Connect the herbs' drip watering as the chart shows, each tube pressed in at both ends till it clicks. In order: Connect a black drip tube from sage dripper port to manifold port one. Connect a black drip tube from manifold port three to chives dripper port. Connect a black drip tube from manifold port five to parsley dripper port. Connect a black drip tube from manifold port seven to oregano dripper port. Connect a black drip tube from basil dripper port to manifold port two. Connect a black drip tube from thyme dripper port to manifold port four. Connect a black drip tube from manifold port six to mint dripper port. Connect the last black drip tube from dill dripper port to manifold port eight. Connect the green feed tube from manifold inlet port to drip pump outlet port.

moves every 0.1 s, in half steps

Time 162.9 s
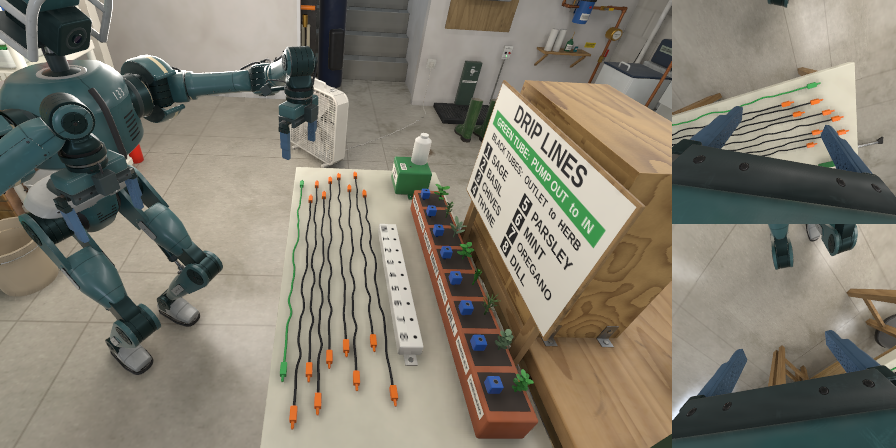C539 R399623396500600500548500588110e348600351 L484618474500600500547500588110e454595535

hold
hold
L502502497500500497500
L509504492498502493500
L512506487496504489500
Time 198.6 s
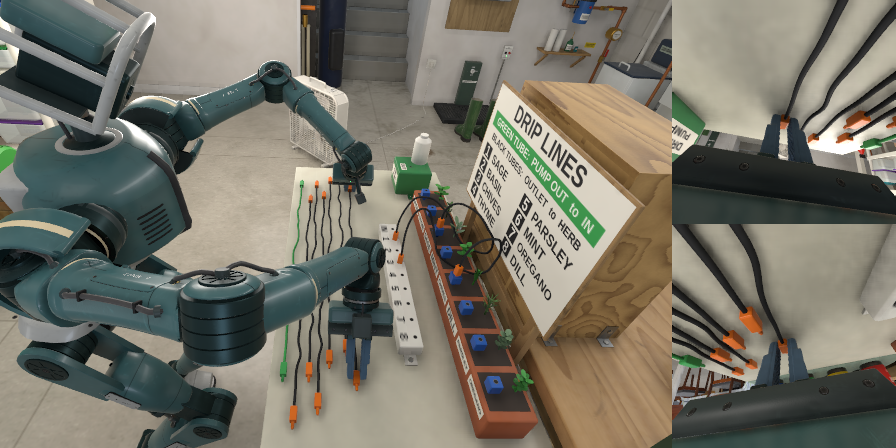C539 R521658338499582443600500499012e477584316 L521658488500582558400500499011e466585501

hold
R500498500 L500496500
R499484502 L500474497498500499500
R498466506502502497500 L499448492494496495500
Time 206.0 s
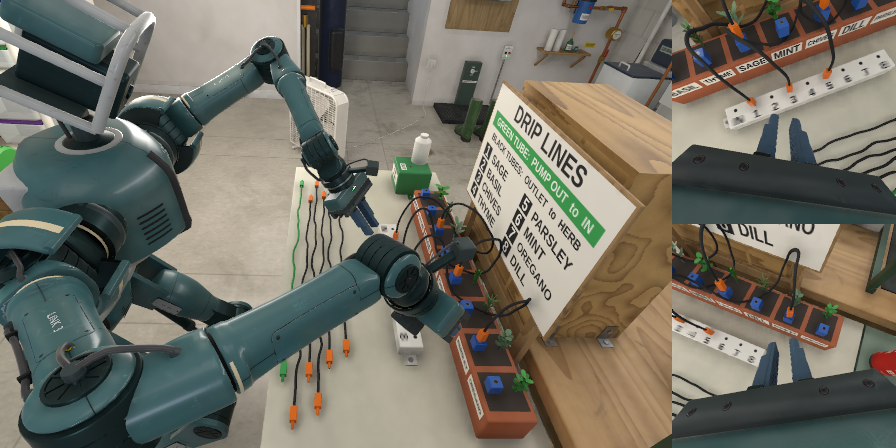C539 R553621341556580520556481420017e458581289 L530635417556582486449520416017e466567488

R455492503476482519504 L483492585526518519500e469492544
R455498506474482521500 L485494584524518521500
R456502509473482520500 L486496582523518520500
R455506513473482520500 L483496582524520518500
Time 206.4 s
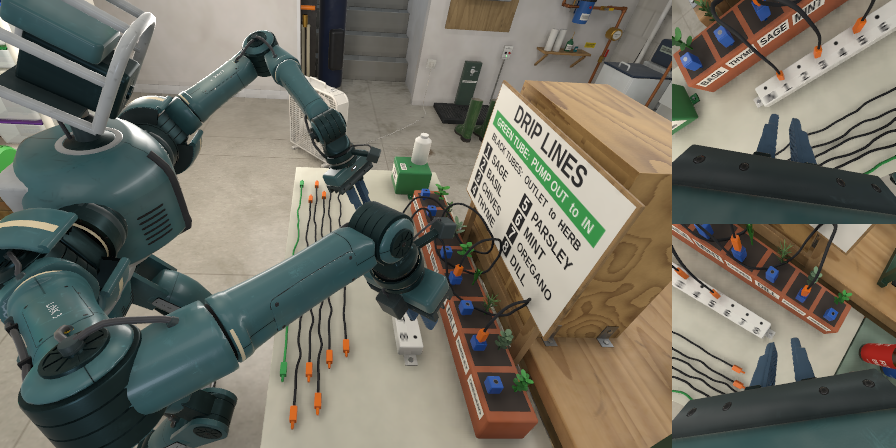C539 R544620342544589512568476431021e459576292 L527634433543590494437525427017e460567498

R456508515474482518500 L484494581526518519504
R458512516474482518500 L483492582526518519500
R458514519474482518503 L481492581523518520500
R460516520473482520500e516478535 L483494582524518521497e481496518
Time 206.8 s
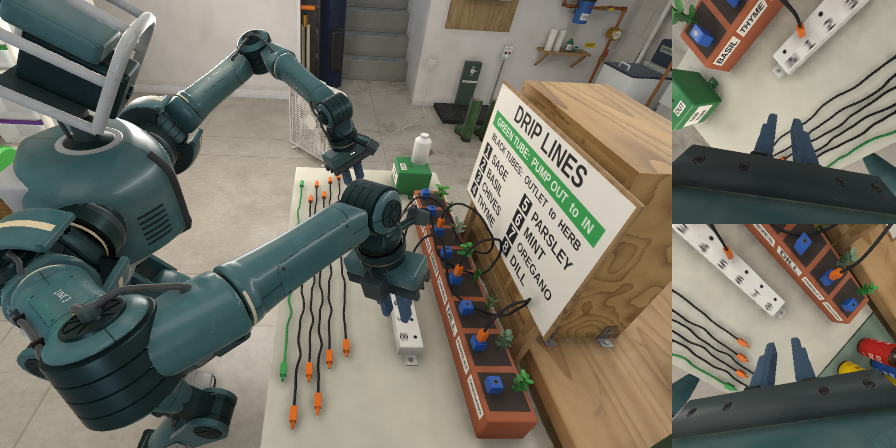C539 R533622346529596496582474449024e462573297 L523632453528596507422527443021e456568504

R463516520473482520496 L484494581526518519500e484494511
R466520519474482518500 L485494579524518518500e486504515
R467524520476482519500 L486494582524518518500e492518521
R467526520474480521500 L485494584526518519500
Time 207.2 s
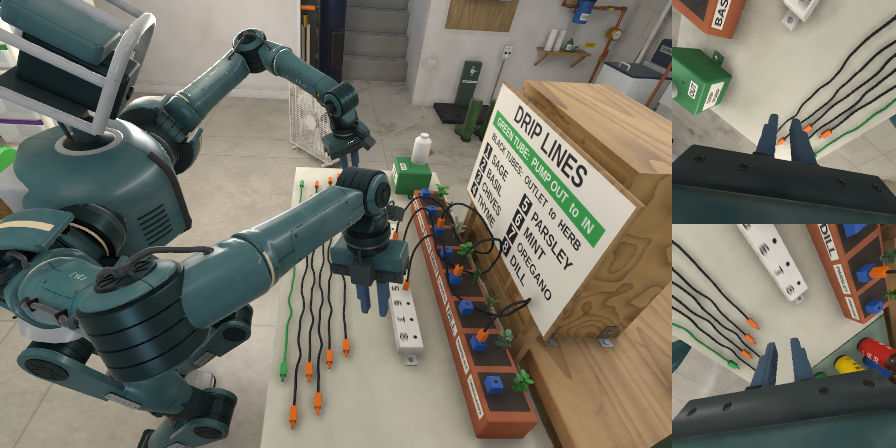C539 R525626350517597480591477466020e466570305 L519631471517596521412524460017e452569508

R470528517473480520500 L485494584524518521500
R472532514474482518500 L485496584523518520504
R476536512474482518500 L485500584524518518500
R480540510474482518504 L484510581526518519500e492518517
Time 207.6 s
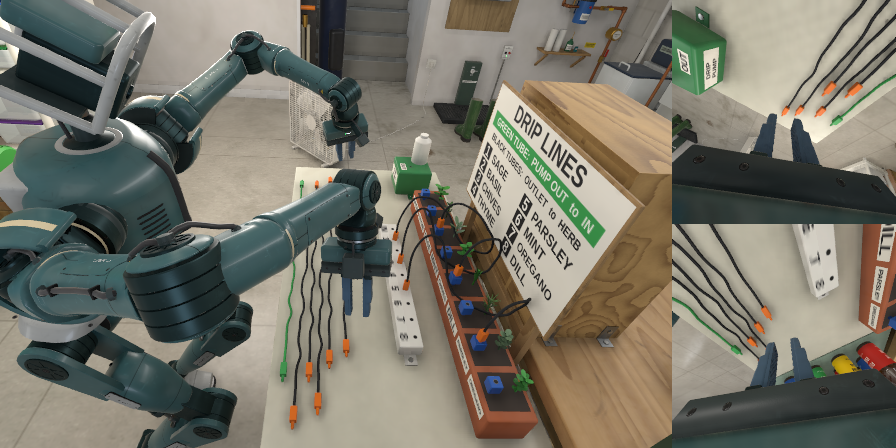C539 R519633354507593463598486483020e471570315 L516631489507593536404516476021e450570511

R484542508474482518500 L486518575526518519497e498524516
R489540504474482518500 L489536562522516517500
R494538501478484516497 L492550547521514516500
R498536499484488511500 L494556528519514514500e517526498
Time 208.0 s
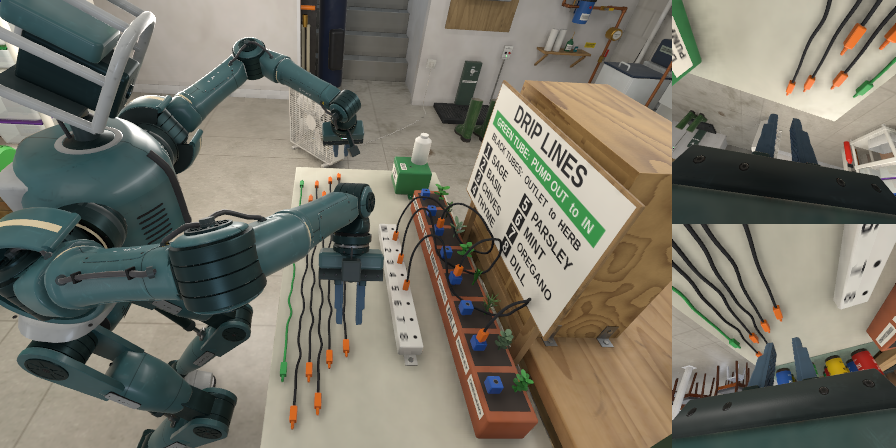C539 R517642355501584446600497498021e476574324 L513638503500586551401505491018e450575514

R500532500491494506500 L499550512514512511500e520530497
R500524500496498502500 L499540502508506506500e517526498
R500518500 L500532500e511516498
L501518498
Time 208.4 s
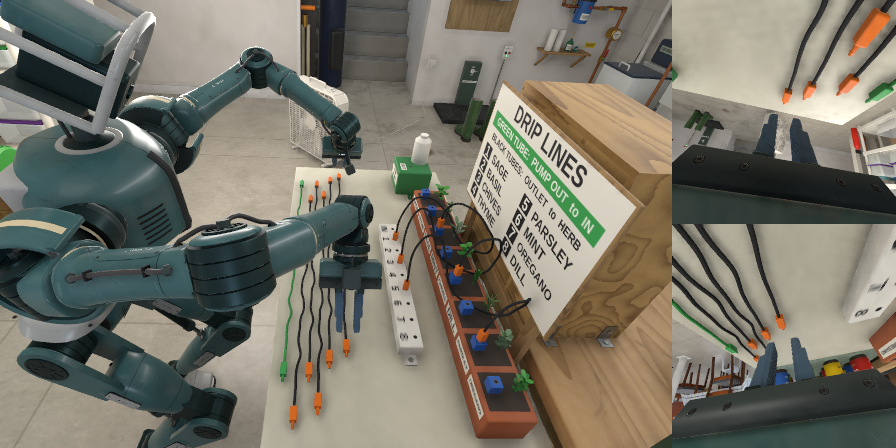C539 R517648355501582443600500501021e478577327 L513647505498582557400500496018e453581514

R500502500
hold
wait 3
R500502500
hold
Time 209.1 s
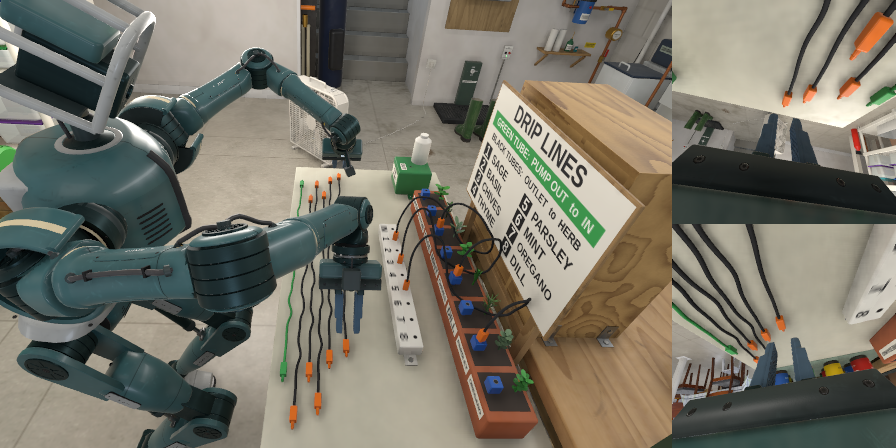C539 R517648355501582443600500501021e478577327 L513648505498582557400500496018e453581513

hold
hold
R501518498499500502500 L501518498
R501534498 L503534500
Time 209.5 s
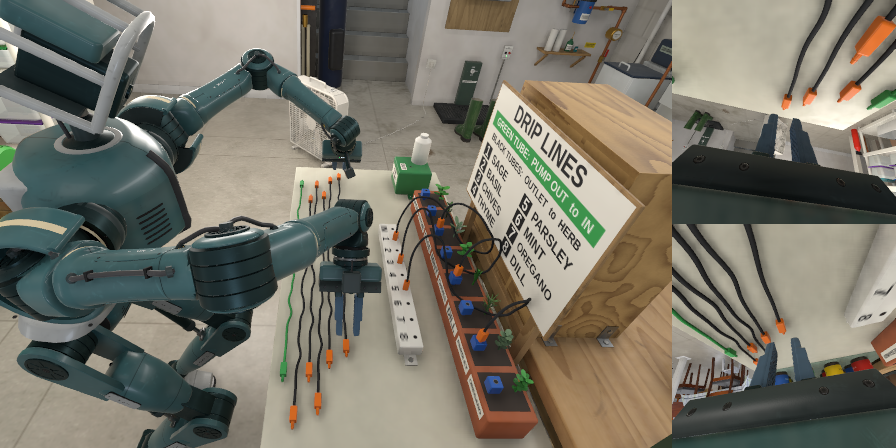C539 R517651354500582442600500501021e478578327 L513651505498582557400500496018e454581513

R500540500 L503540500e510526500
R499534502 L501534498e509530502
R499526502 L500526500e506524502
R500518500 L499518502e500510503
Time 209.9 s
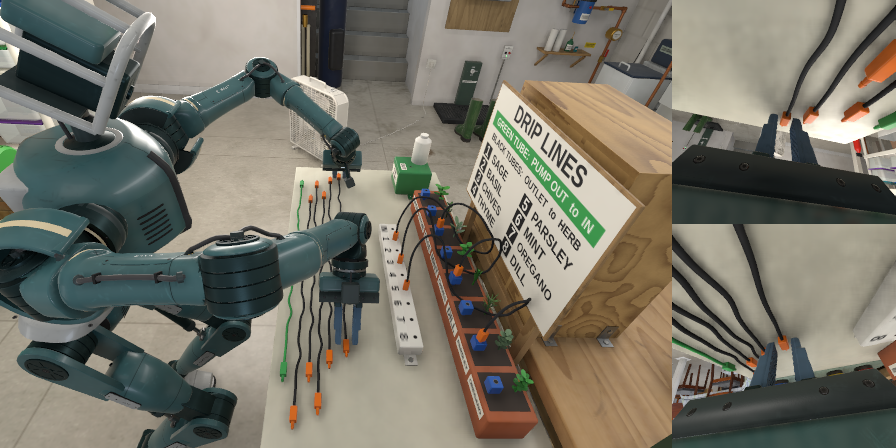C539 R517657354500582442600501501021e480582328 L513657504498582557400500496018e455587514

R500510500 L497510500
hold
hold
R500500500502500501479 L500500500502500501481
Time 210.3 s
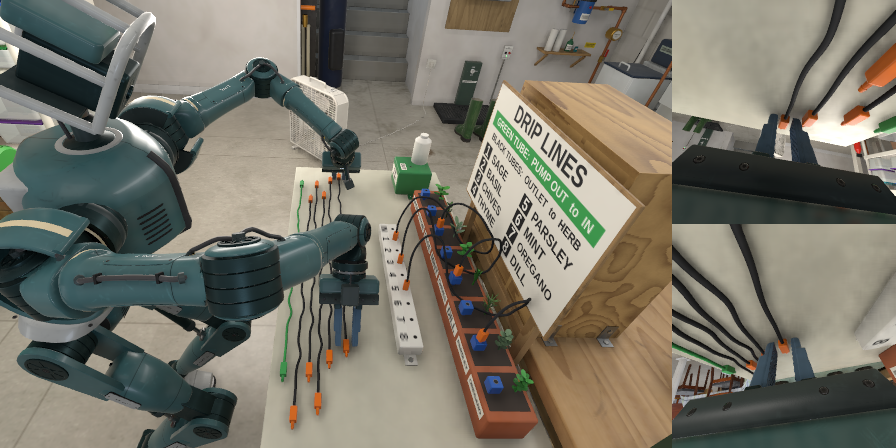C539 R517658354500582442600501501021e480582328 L513658504498582557400500496018e455587514

hold
L500500500500500500500
hold
R500498500 L500496500
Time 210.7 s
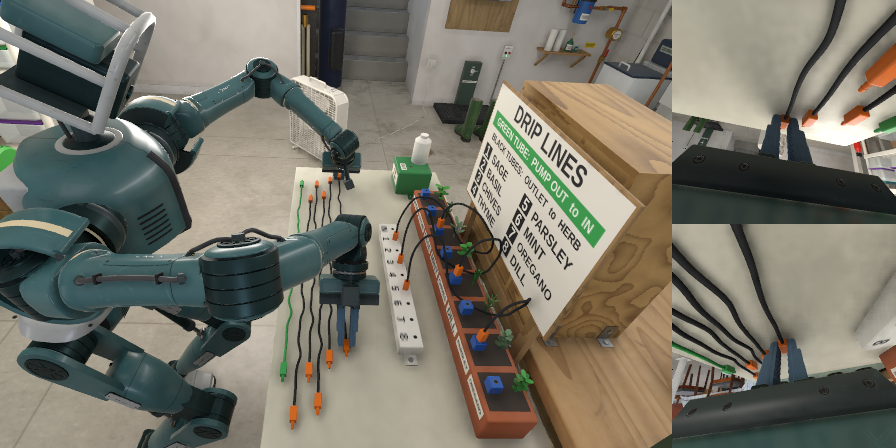C539 R517658354500582443600501501011e480582328 L513658505498582558400500496011e456587513

R500486503 L502476494498500499500
R501470506501502498500 L503450490495496496500
R500454510508506493500 L504424485489492492500
R500446510517512488500 L503410482484488488500
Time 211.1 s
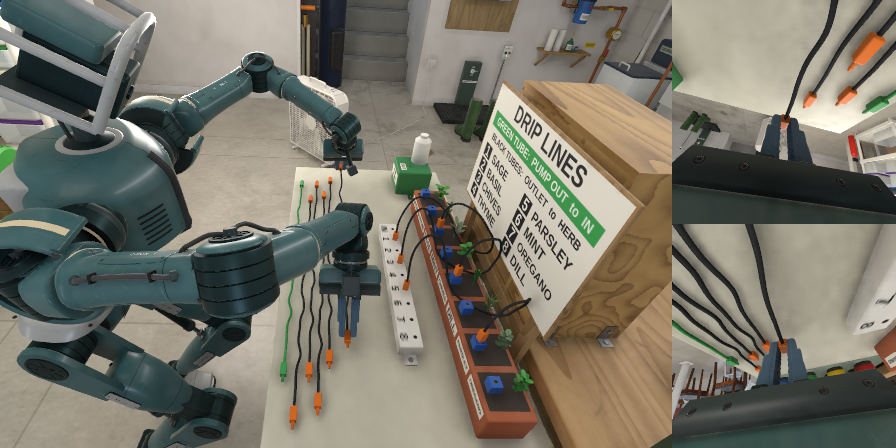C539 R517651356501584446600497498011e479579327 L514645502500585553400505492011e453584514

R500440510521514486500 L507402478481486486500
R502438511521516486500 L512402474481484486500
R504438511521516486500e476466472 L522404467479484484500
R507438508521516486500 L535408456480484483500
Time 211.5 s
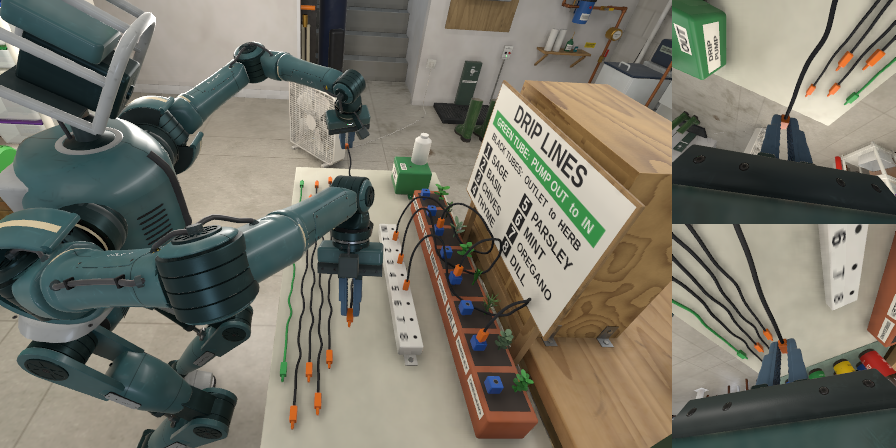C539 R517637358506592460598488485011e474572320 L518624495505592539403514479011e450577514

R508440506521514486500 L547420451482484484500e523464462
R514440505521514486500 L558430446482486484500
R522438504522516484500 L571442443480486483500
R527440500522516484500 L576456439479484482500
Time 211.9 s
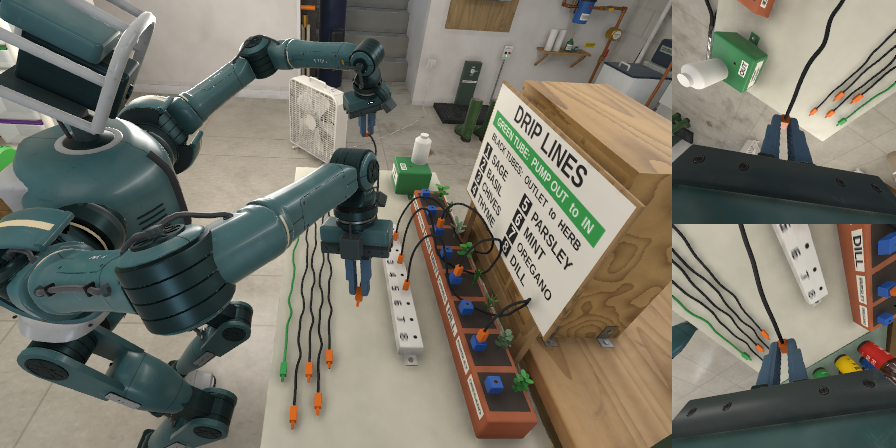C539 R521624359513596475594480471011e469567314 L531609483512596526409521465011e457571505

R532444497522516484500 L579470435480484483500
R539448494522516484500 L582478431480486483500
R546454492524516485500 L578480423480486483500
R550460490522516484500 L571480416479484482500
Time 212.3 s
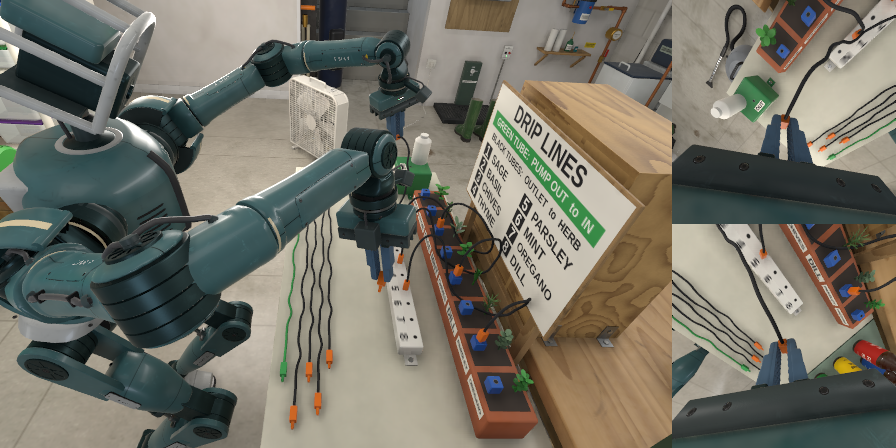C539 R530613358521597489587476456011e467566310 L548604467522597514417526451011e467570490

R555464487522516484500 L559482405479484482500
R558470483522516484500 L544486398480484483500
R560478480522514484500 L528490393480484483500
R560484477520514483500 L516492392479484482500
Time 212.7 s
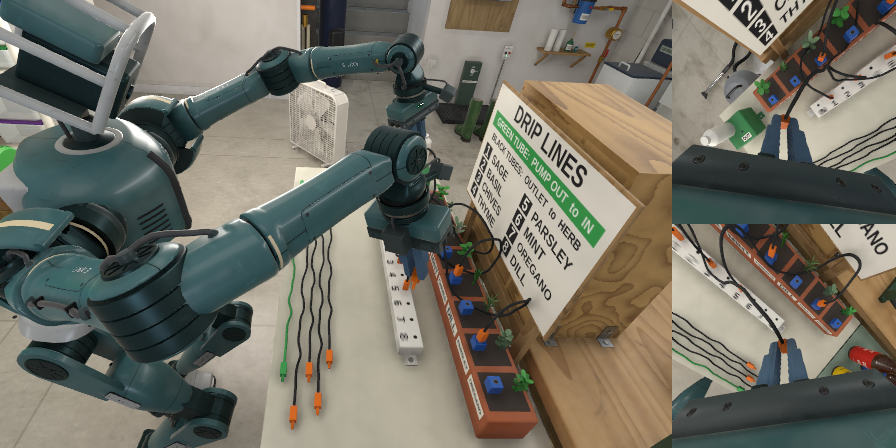C539 R543607354532595502578475443011e466568308 L557601445533594502427527437011e473570476

R561484476520516483500e499508492 L503496390479486482500
R559484475522516484500 L493498390479486484500e498488483
R558484473522516484500 L489496392479486484500
R556486469522516484500 L486498389479484484500
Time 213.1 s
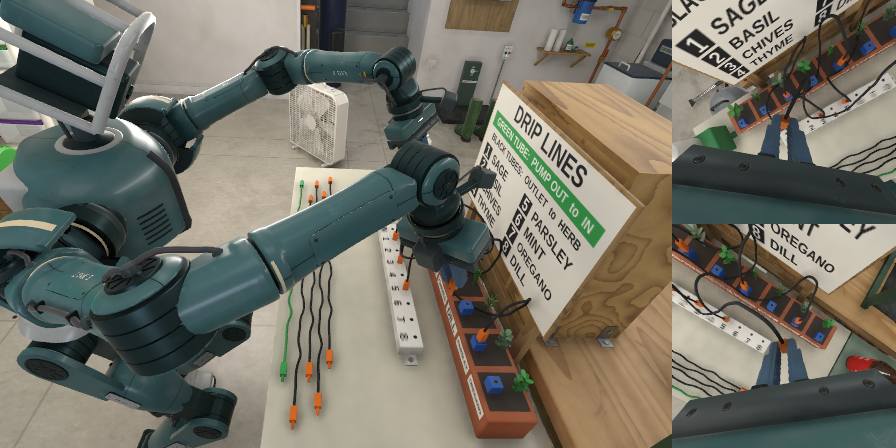C539 R555603348544589512567477429011e467570306 L555600421545589493438525425011e473568472

R554488465522516484500 L485500391479484484500
R549490462522516484500 L487498395480484483500
R545490457520514483500 L488498396480486483500
R545494451520514483500 L488500393479486484500
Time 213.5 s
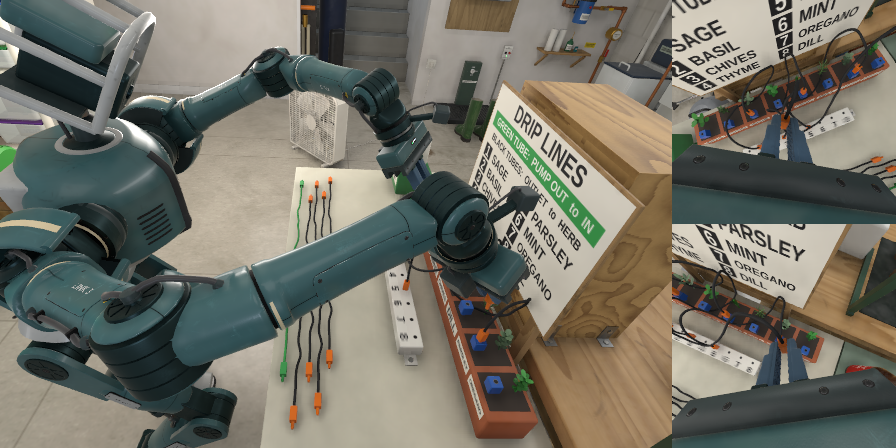C539 R566601339556580521556482419011e467575303 L553600398557581486450520416011e473567464

R537502448522516484500 L488512396479484484500
R527508445522516484500 L488528403480484483500
R519522449521516486500 L489550414480486483500
R513538460521514486500 L493568427479486484500
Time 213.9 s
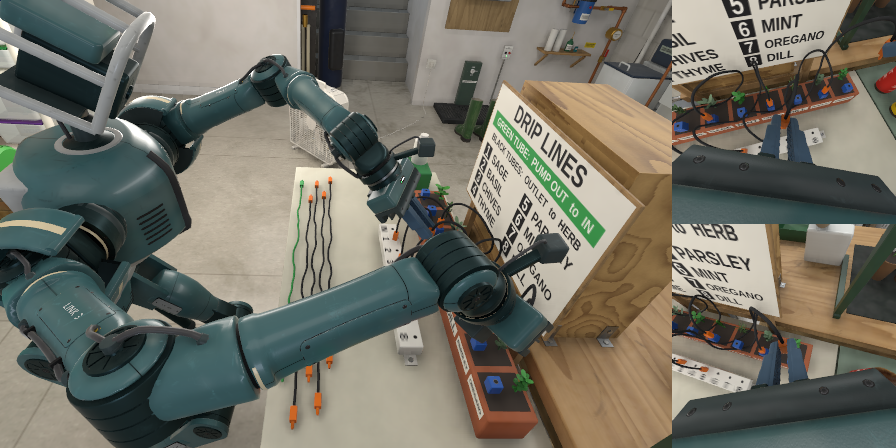C539 R572605328567570525544490411011e464581295 L550608377568571482463512408011e474568454

R512548471521514486500 L496584442479486484500
R507552480521514486500 L497588460481486486500
R503552490517512488500 L497584478482488487500e510528480
R502548494513510490500 L498578489484488488500e509528484
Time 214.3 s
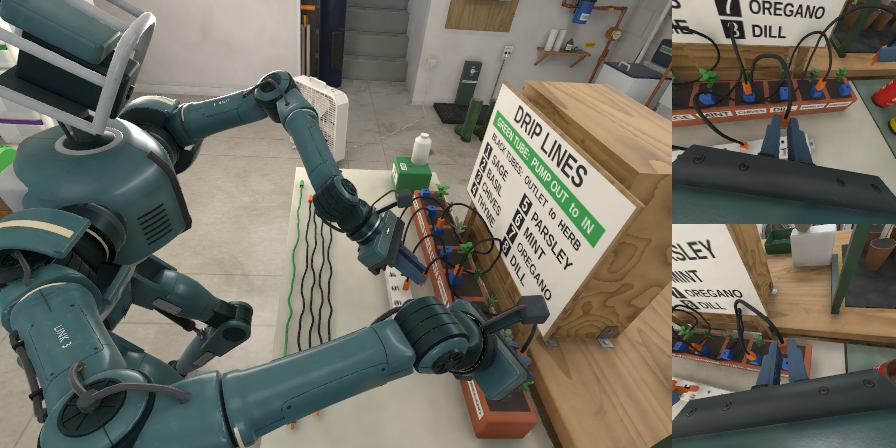C539 R573616324576559527535499406011e460589288 L549626370577560480473503404011e477574448

R502538497 L501566496489492492500e510530490
R501532498 L501556498494494495500e509530492
R500526500 L500544500e506524495
R500520500 L498532499e504516495
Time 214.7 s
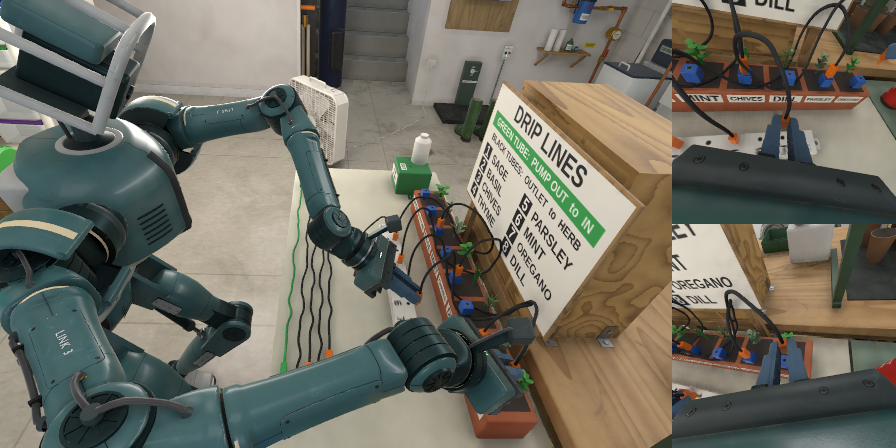C539 R573623324577557527533500406011e459592286 L549638369580557480476500403011e478581445

R500510500 L500516500
hold
L500500503
hold
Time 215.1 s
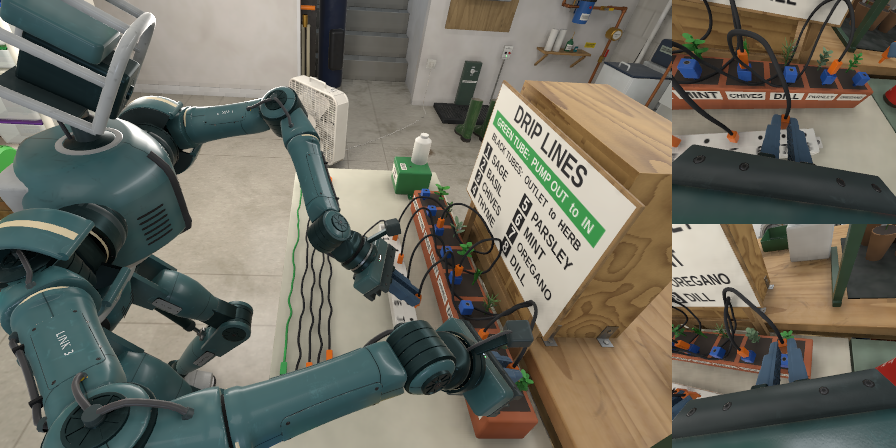C539 R573623324577557527533500406011e459592286 L549639369580557480476500403011e479582445

R500502500 L500502500
R498512506501500498500 L498512493
R498522513502500497500e498500499 L494524488
R499526512 L493526490
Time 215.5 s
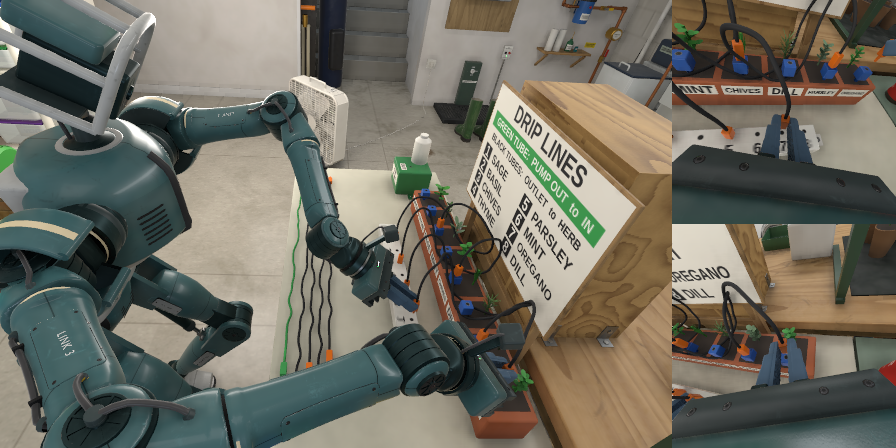C539 R573627326578556528533500406011e459592286 L549642368580557480476500403011e479583444

R498522506 L495522494497500500500
R499520502 L498520499
R500518500 L500518500
R500520500 L502518501
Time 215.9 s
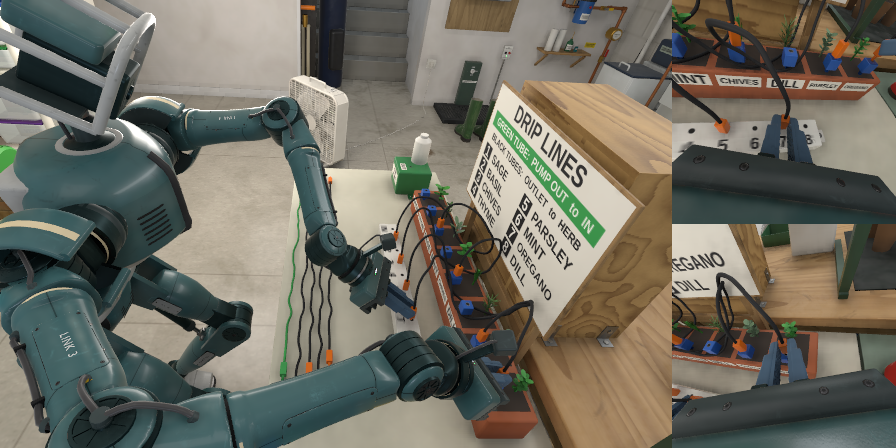C539 R573630326578556528533500406011e459594286 L548646367580557480476499403011e480586443

R500522500 L500522500
R502532501 L499530502502500501500
R503536500 L499536502
R503536500 L500534500
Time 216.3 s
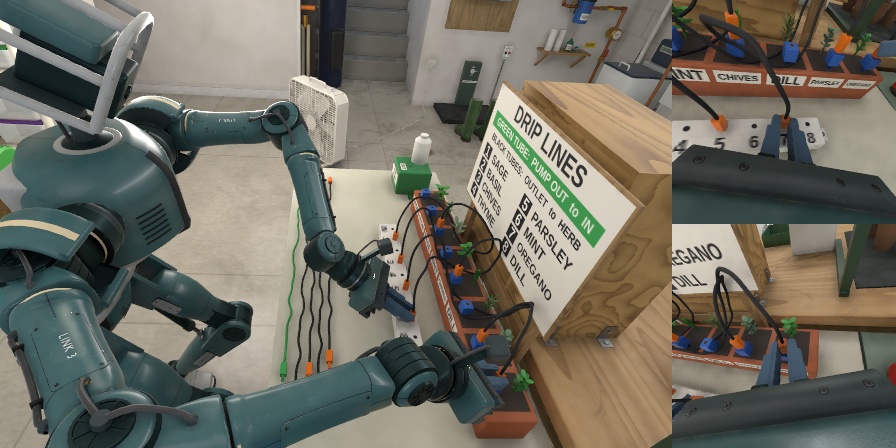C539 R573633326579554528533500406011e459595286 L548649367581554479476499403011e480589443

R503526500 L499526502
R503514500 L499514502
R504502501 L499500502
R504500501 L499498502
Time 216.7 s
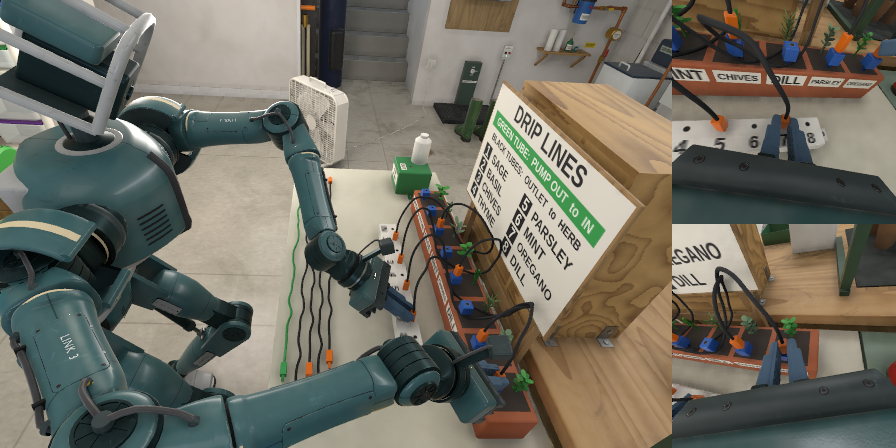C539 R573633326578556528533501406011e459595286 L548649367580556480476499403011e480588443

hold
hold
R503498500
R503496500500502500514 L498500503500500500515
R503496500500502500506 L498502503500500500506
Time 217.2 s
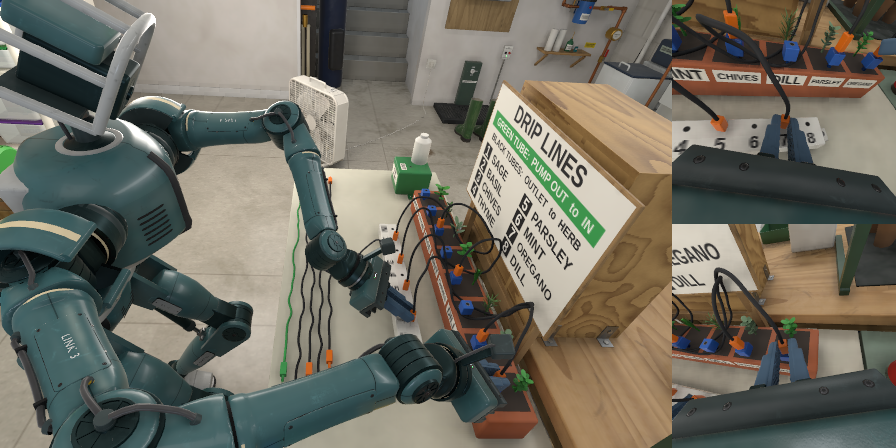C539 R573632326578556528533501406017e459595286 L548649368580557480476499403016e480588443

hold
L500500500
R498500499 L497496500e498490496
R488490496 L483482502
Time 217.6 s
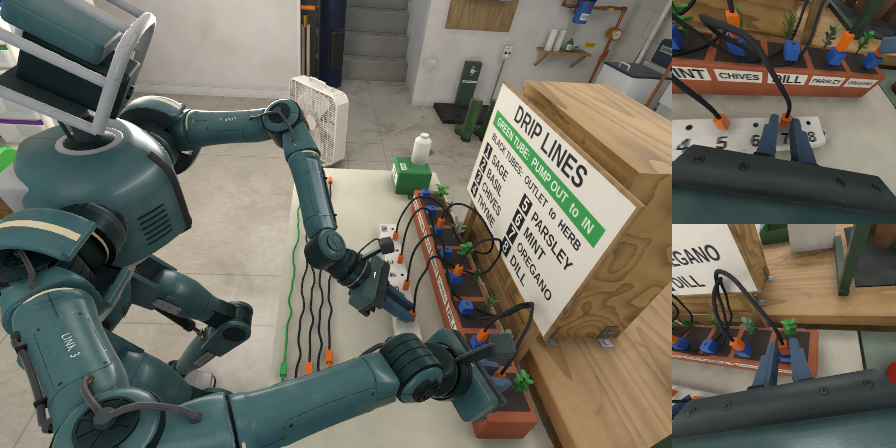C539 R573632326578556527533501405017e459594286 L548648368580557480476499403017e480587443

R476480492498498499500 L466468509502502501500
R466474489492494504500 L453460522511508508500
R461472488487490510500 L452460534521514516500
R460470490482486514500 L455466549523518520500
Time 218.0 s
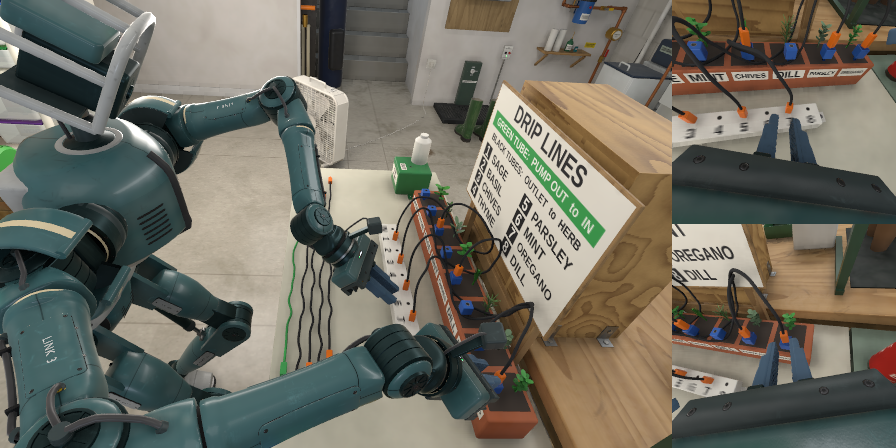C539 R565626324574562527538496407017e454592282 L538640373574564480469506405017e478578449

R458472489477484518500 L457474563524520521500e481448561
R456476492474482518500 L464482571524520521500e481456561
R452476491473480520500 L469486574526518519500
R453482492473482520500 L475492576524518518500
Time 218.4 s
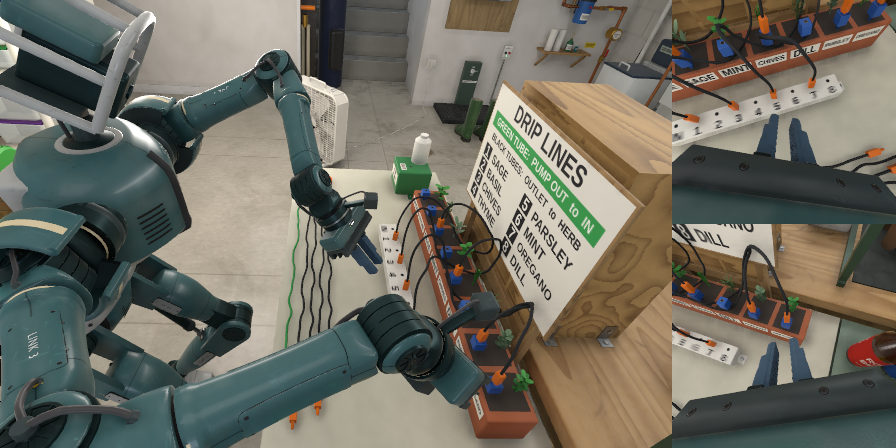C539 R556621322563574524550486414017e452587281 L531636387563576483456516412017e474568463

R451486495474482518500 L477494580524518521500
R450492500476482519500 L477496580524518521500
R448494499474482521504 L475496579526520519500
R449498501473482520500e495476506 L474494581524518518500
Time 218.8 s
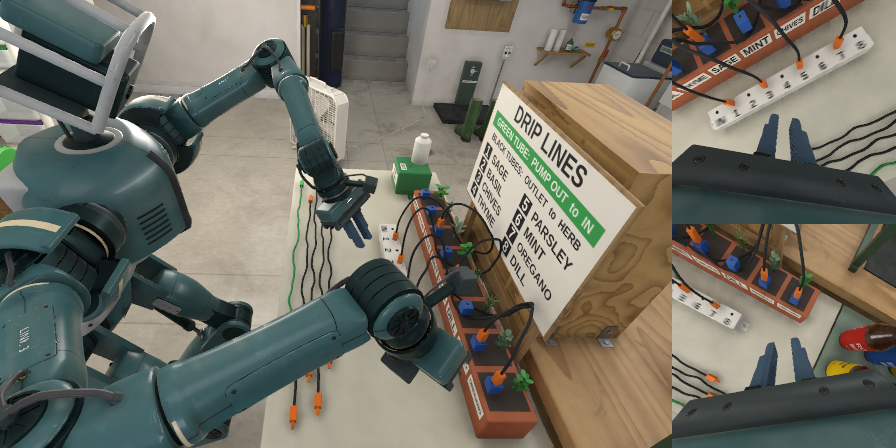C539 R544619321547587514565477428021e451583282 L525635406547588491439525425017e470566476

R446502505474482518500e495476506 L473492580523518520500e478490546
R448506506474482518500 L472490577524518521500
R450510507474482518500 L472492577526518519500
R451514508476482519500 L474496578524518518500
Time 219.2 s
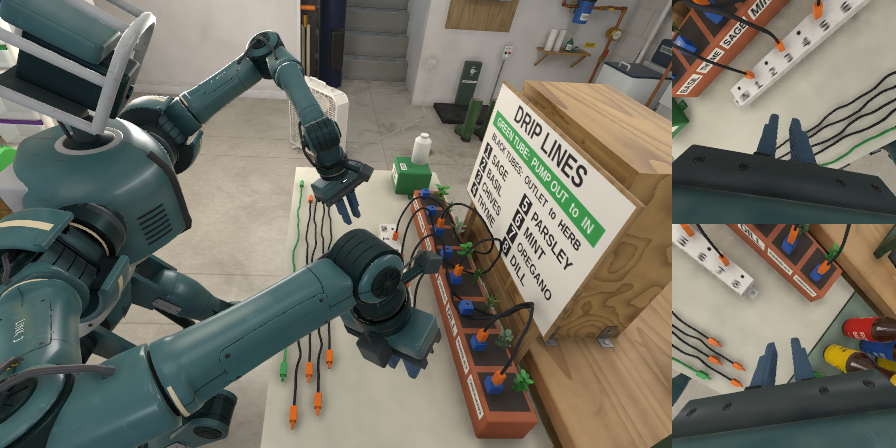C539 R532620322534594502577473442021e450579283 L519633423534594502426528439017e466564486

R450514510476482519503 L475496579526518519500
R449516511473482520500 L475494579524518521500
R452518511473482520496 L478492579523518520500
R453520512476482519500 L478492579524518518500e480492523
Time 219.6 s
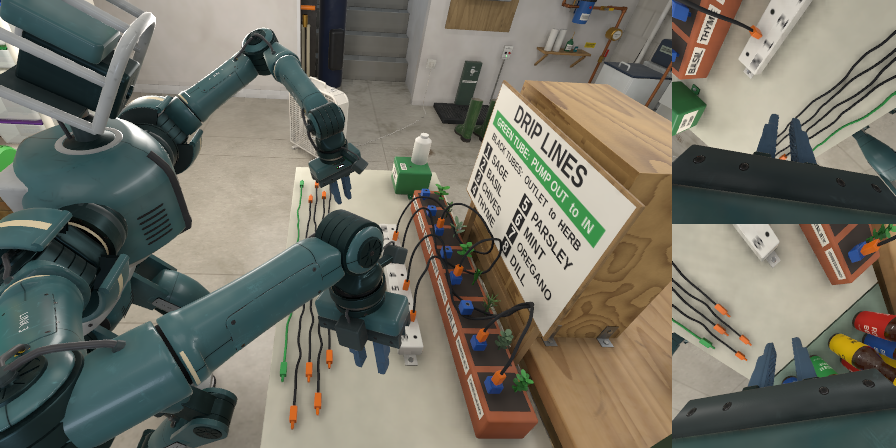C539 R522624325521597487588476459020e451576285 L514632440521597514415525455017e461565494

R454522511476482519500 L475492579526518519500
R454524508474482518500 L477492578526518519500
R457526507474482518500 L478496579526518519500
R461530508474482518500 L478500579524518518500
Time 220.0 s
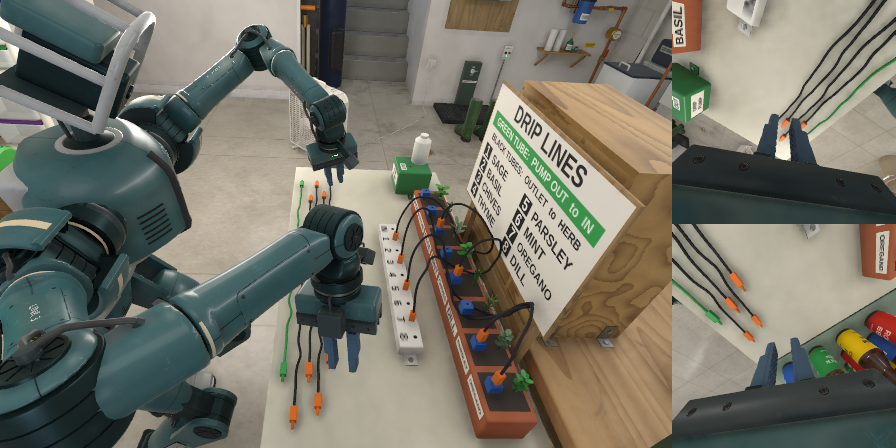C539 R512629327511595470595481476020e454575288 L508631458510595530406519472017e457564499

R464536508473482520500e522490527 L478502576524518518500
R468540506473482520504 L477510578526518519500
R473542502476484519500 L477522573526518519500e489504514
R480546503477484518500 L483538562524518518500e500508507
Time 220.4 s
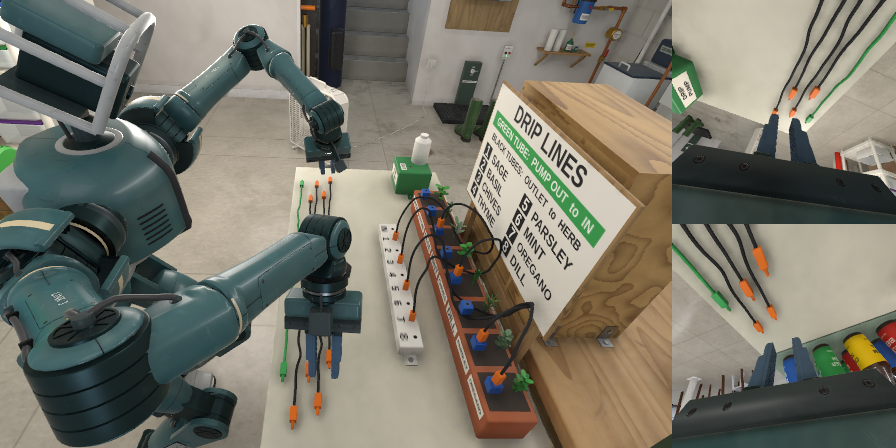C539 R505638328503588453599492492024e459574294 L503634474503589546401509488017e454565503

R488544503478484516497 L488550546521516516500e513516500
R494540501483488512500 L492556527519512514500
R500534500490492507500 L497552508514510511500e530526487
R500528500495496504500 L498540499508506506500e524532495
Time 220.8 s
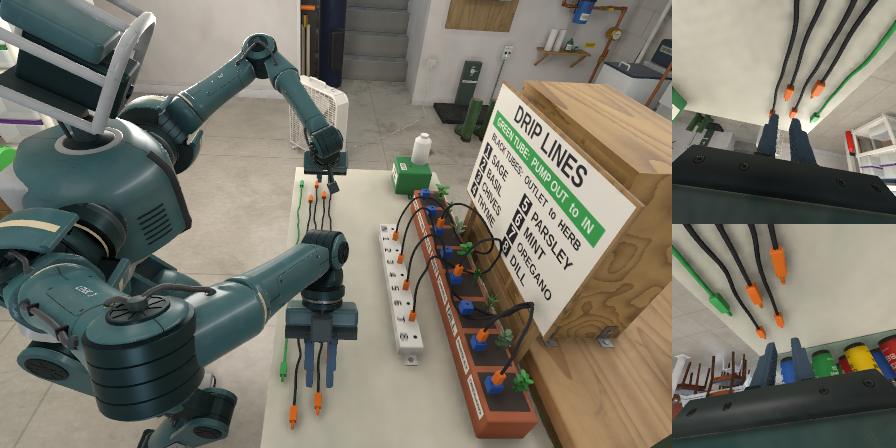C539 R504647328500582443600500501021e465576299 L502646479499582557400500498017e459570502

R500520500 L500528497e513526502
R500510500 L500514500
hold
R500500500 L500500500
hold
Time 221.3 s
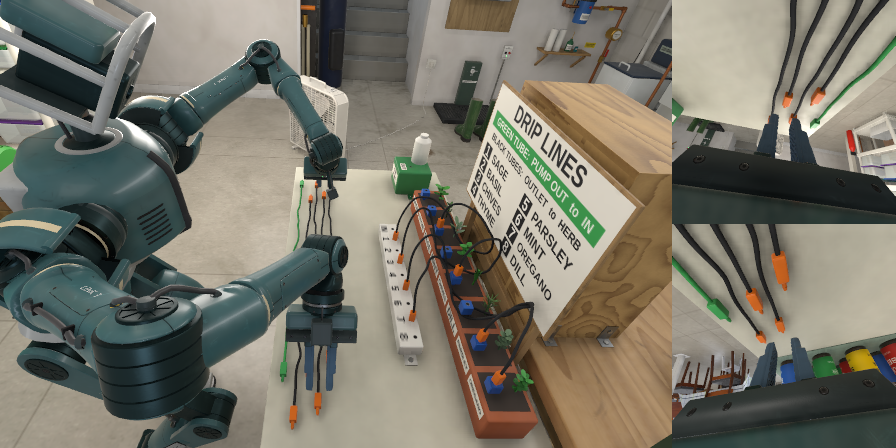C539 R504649328500582443600500501021e466577300 L502649479499582557400500498017e460573502

R500502500 L500504500
R498516499 L501516498
R497532498 L500530497
R498536499 L500534497
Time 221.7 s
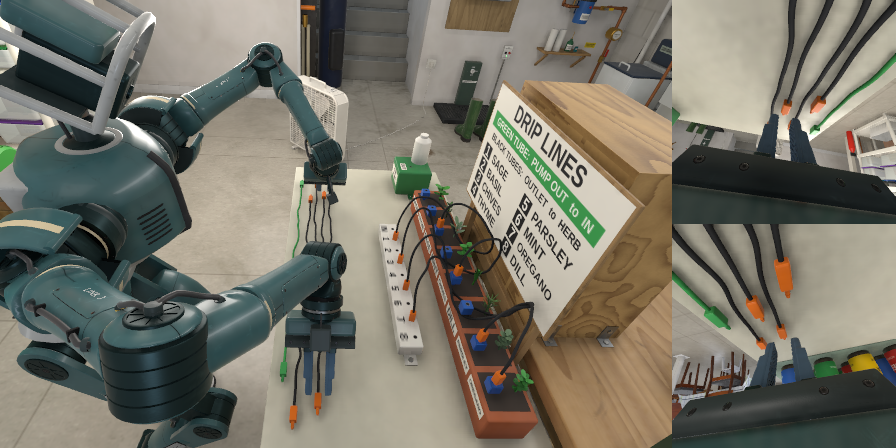C539 R504653328500582443600500501021e467579300 L502653478499582557400500498017e462575502

R500532500 L500532497e511522498
R500524500502500501500 L498526499e509528504
R500518497 L500518500e505524506
L500510500e502514504
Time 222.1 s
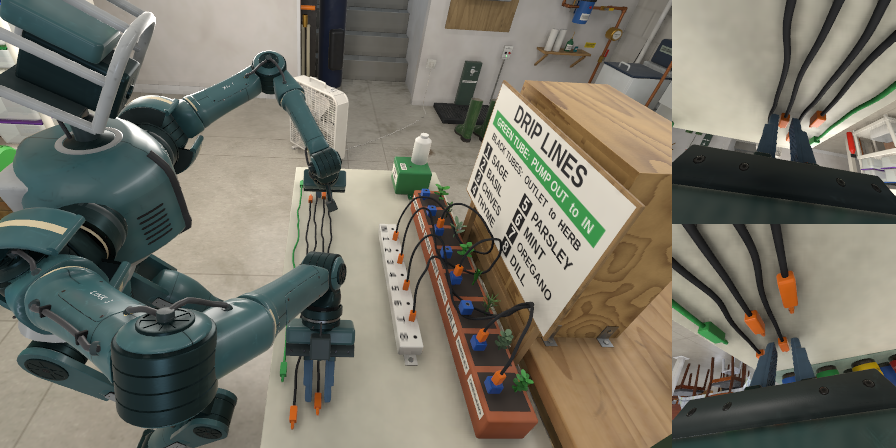C539 R504658328500582443600500501021e468582300 L502658478499582557400500498016e463580502

hold
hold
R502500501500500500479 L500504500499500502483
hold
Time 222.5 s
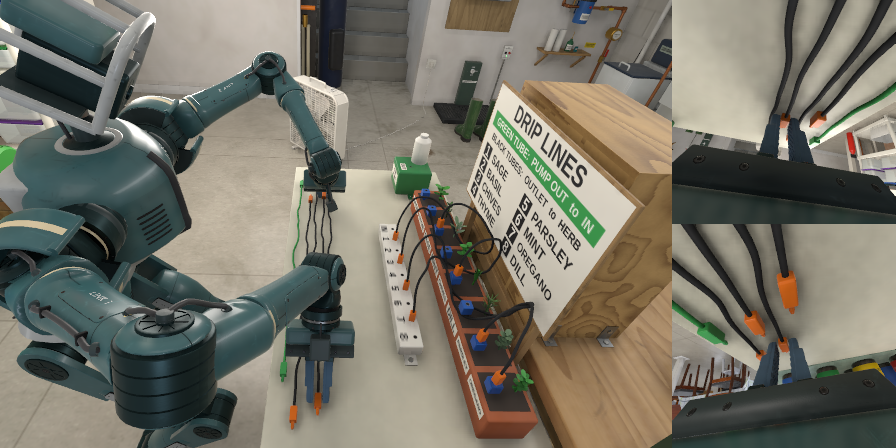C539 R504658327500582443600500501012e468582300 L502658478499582558400501497011e463580503

hold
hold
R499496502 L497502500
R501476506501502498500 L497488498
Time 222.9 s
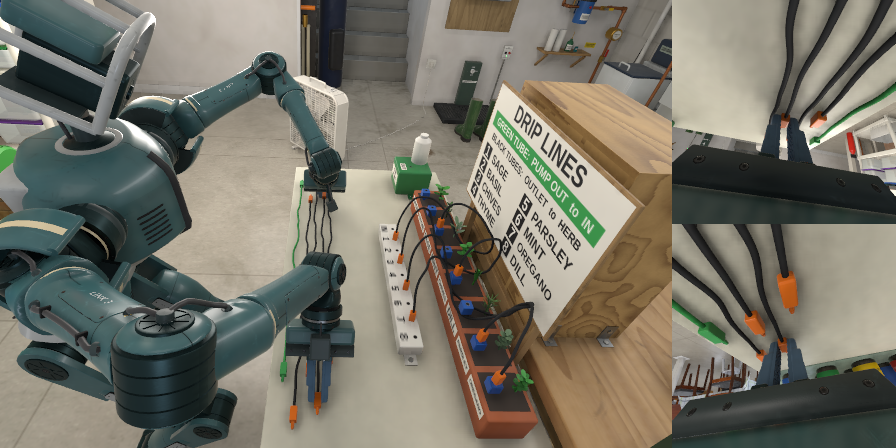C539 R504657328500582443600500500011e468582300 L502657478499582557400500497011e463580503

R503448510505506496500 L498468493496498499500
R502424514513510490500 L500446490489492492500
R503408520519516484500 L501434488481486486500
R508402523523518482500e468462483 L504428488476482482500
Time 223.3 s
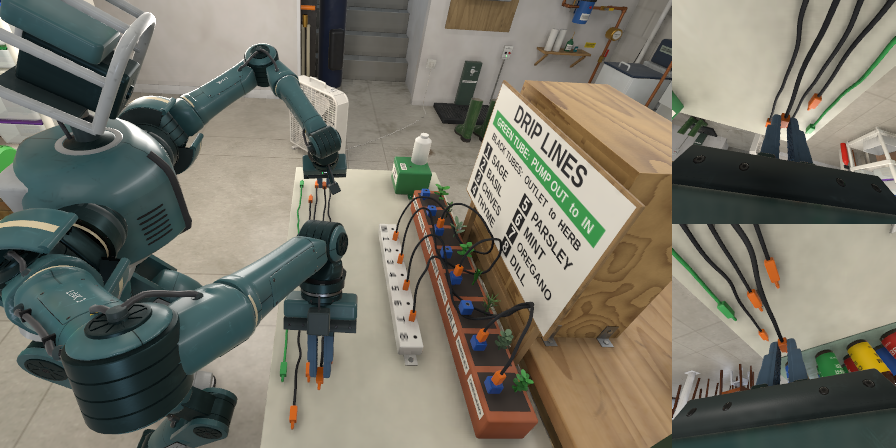C539 R505640331503588453599492491011e463576297 L502645476502588548401507490011e459576506

R518400526525518484500e470460490 L508424486474480481500
R532404527523518482500 L511426486476482482500
R546410529524518481500 L516428485476482482500
R559420532524518481500 L522428487474482481500
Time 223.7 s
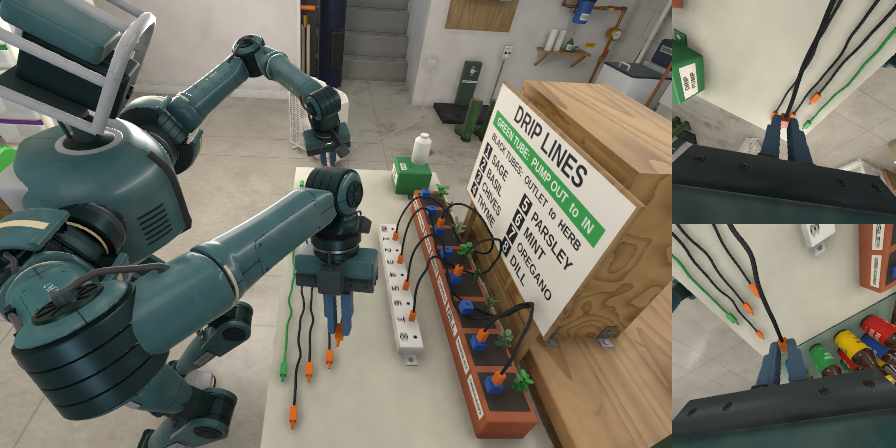C539 R513619338510595470595482475011e459569296 L505629472509594532405518473011e451573512

R570430533524518481500 L530430490474482481500e477484510
R585446537524518481500 L540436493474482481500
R596460539526520479500 L550442493474480481500
R601470539526520479500 L559450495474480481500
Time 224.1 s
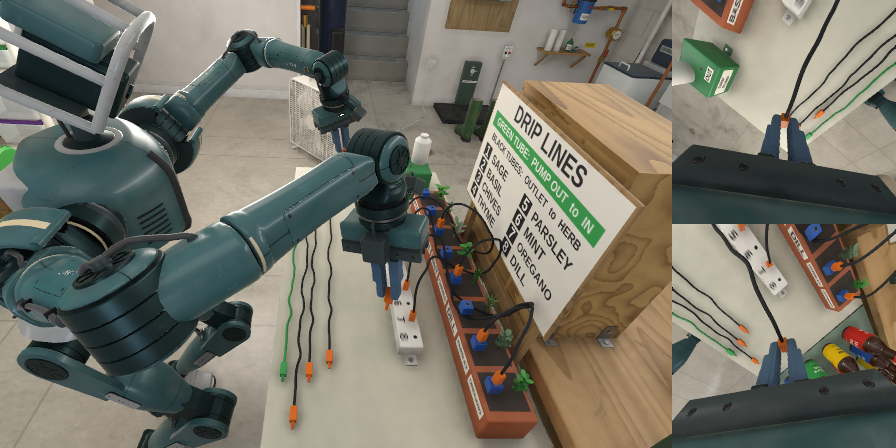C539 R532608346520597486587476457011e463567304 L515615471519597515414524456011e447570513

R600476537524518481500 L564458495474482481500
R596478545524518481500 L571464499476482479500
R589478557526520479500 L576470502474482478500
R574482578527520478500 L578476503473480480500
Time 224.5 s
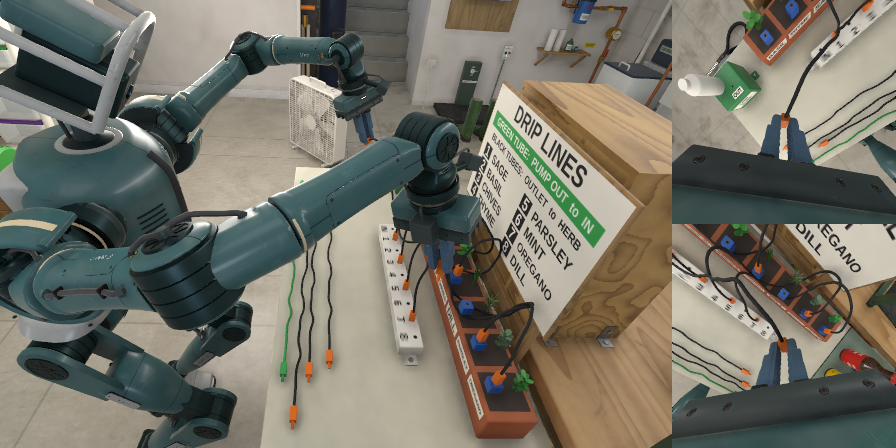C539 R552602357532595501575474440011e471568316 L530607471533594499425526439011e450571512

R555486594524518478500e518500556 L576478502474480481500e513504490
R529490604524518478500e509494542 L577482501476482479500
R505494609526518479500e502492524 L576484499474482478500
R487496610524518481500 L577486498474482478500
